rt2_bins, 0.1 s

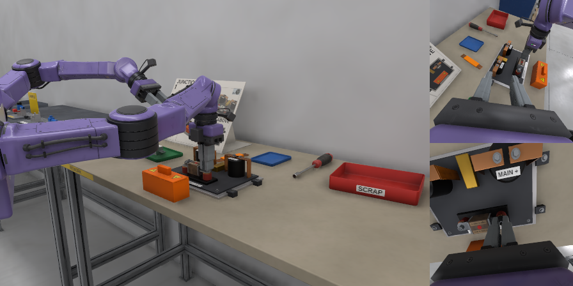R 618 -68 66, 0 0 -100, 31 -95 0, 9. L 597 195 207, 44 -69 -58, -84 -54 1, 40. Base. Camera 187 -936 381, 45 86 -25, 88 -47 -2

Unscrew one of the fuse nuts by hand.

0 128 128 128 128 128 129 203 128 128 128 128 128 128 148 128 128 128
